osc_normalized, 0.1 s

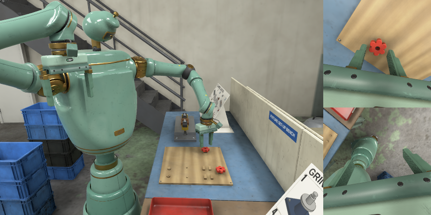R 328 -292 450, 0 0 -100, 0 -100 0, 110. L 404 377 52, 0 0 -100, -44 -90 0, 47. Base. Camera 925 -584 588, -63 72 -28, 76 64 -4

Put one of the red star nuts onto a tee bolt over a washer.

[0.000, 0.000, 0.000, 0.000, 0.000, 0.000, -1.00, -0.003, -0.001, -0.017, 0.000, 0.000, 0.007, 0.15, 0.000, 0.000, 0.000]
